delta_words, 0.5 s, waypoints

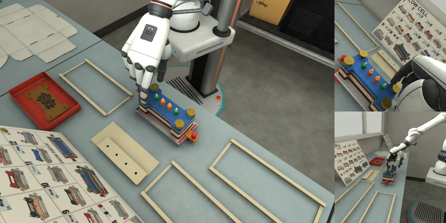R -30 459 423, 0 100 0, -45 0 -89, 46, tips 21 30 177, 21 132 178, 9 62 106, -14 57 94, -30 56 84. Base. Camera 561, 2 82 58, 100 -2 0

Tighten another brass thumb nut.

R down 1 away 1 tipaway 0 close 11t501508498i501489501m500500495r500500496l500500496 B500500500
